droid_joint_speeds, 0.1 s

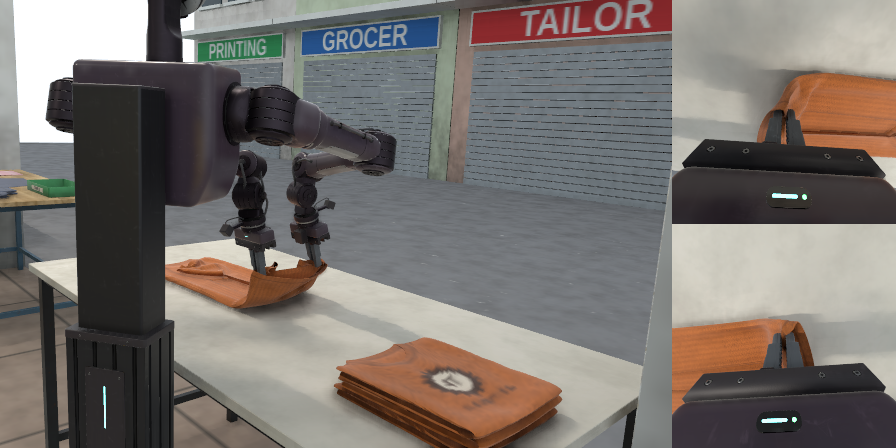R joints 72 39 -90 89 -76 -31 -10, 539 -208 114, 25 -16 -95, -52 -85 0, 6. L joints 76 1 -101 95 -74 -25 151, 369 -101 115, 17 -10 -98, 52 86 0, 6. Torso joints 820. Base. Camera -1085 -621 524, 96 21 -18, 22 -97 5

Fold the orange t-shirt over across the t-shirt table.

[0.19, -0.04, -0.15, 0.02, -0.02, 0.13, 0.11, 0.94, 0.17, 0.03, -0.06, 0.10, 0.03, 0.14, 0.09, 0.94, 0.004, 0.000, 0.000, 0.00]
